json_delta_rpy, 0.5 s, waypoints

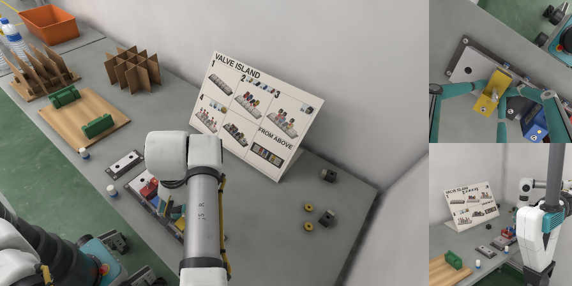R 346 -328 57, 4 -1 -100, -4 100 -1, 17, tips 0 -30 198, 3 6 196, -6 6 196. Base. Camera 172 -570 696, 51 42 -75, 65 -76 2

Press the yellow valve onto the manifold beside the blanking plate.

{"arm": {"position": {"x": 0.2, "y": -0.3, "z": -5.4}, "rotation": {"roll": 0.5, "pitch": -0.1, "yaw": -0.1}, "grip": 0.13, "thumb": {"thumb_x": 0.0, "thumb_y": 35.8, "thumb_z": -11.0}, "index": {"index_x": -25.5, "index_y": -18.3, "index_z": -15.8}, "middle": {"middle_x": 25.6, "middle_y": -17.3, "middle_z": -14.8}}, "base": {"forward": -0.1, "left": 0.0, "turn_left": 0.0}}
